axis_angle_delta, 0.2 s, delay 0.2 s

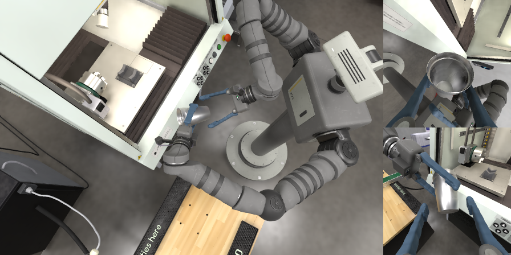R 507 9 329, 85 6 -53, 15 -98 14, 102. L 568 15 322, -32 -78 -53, -12 -53 84, 74. Camera 606 326 1220, -3 -28 -96, -99 14 -1

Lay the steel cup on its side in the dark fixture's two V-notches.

right position: 2.8 0.2 -1.7; rotation: -0.03 -0.07 -1.00 0.5
left position: 0.0 0.0 0.0; gripper: 6.4
